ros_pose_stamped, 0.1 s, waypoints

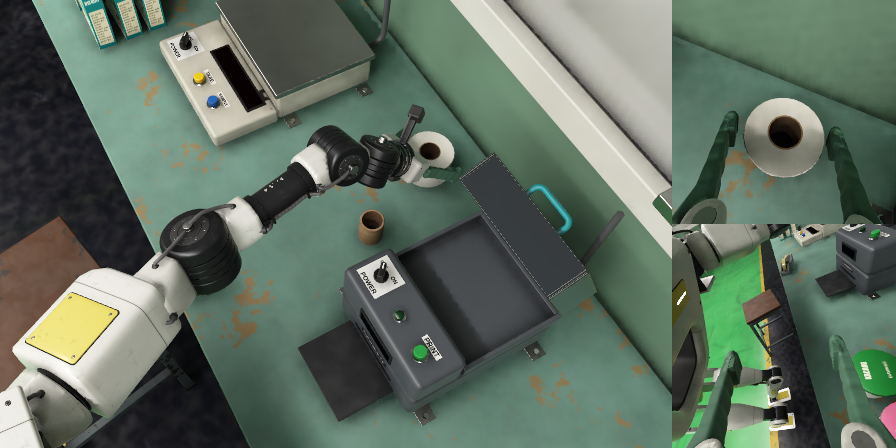R 379 -132 209, -4 86 -51, 98 -6 -19, 124. L 963 552 47, 72 20 -67, 27 -96 0, 124. Camera 368 -54 1248, 25 41 -88, 87 -49 3
right_pose: {position: {x: 0.3786, y: -0.1317, z: 0.2087}, orientation: {x: -0.665, y: -0.558, z: -0.301, w: 0.395}}
right_gripper: {position: 0.1240}
left_pose: {position: {x: 0.9630, y: 0.5521, z: 0.0468}, orientation: {x: -0.904, y: -0.126, z: -0.403, w: 0.057}}
left_gripper: {position: 0.1240}

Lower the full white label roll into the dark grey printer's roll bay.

right_pose: {position: {x: 0.3787, y: -0.1320, z: 0.2083}, orientation: {x: -0.662, y: -0.561, z: -0.306, w: 0.391}}
left_pose: {position: {x: 0.9628, y: 0.5522, z: 0.0470}, orientation: {x: -0.905, y: -0.125, z: -0.403, w: 0.055}}
left_gripper: {position: 0.0900}
